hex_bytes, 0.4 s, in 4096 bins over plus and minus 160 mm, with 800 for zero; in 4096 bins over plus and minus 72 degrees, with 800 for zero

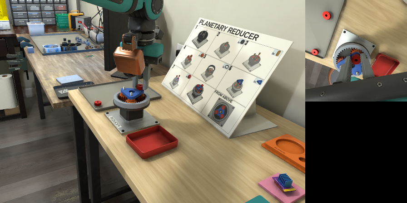R -21 280 693, 0 100 0, 94 0 -34, 21. Camera 394, 2 43 90, 100 -5 0

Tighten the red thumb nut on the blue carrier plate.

8007FE800800800800FFF
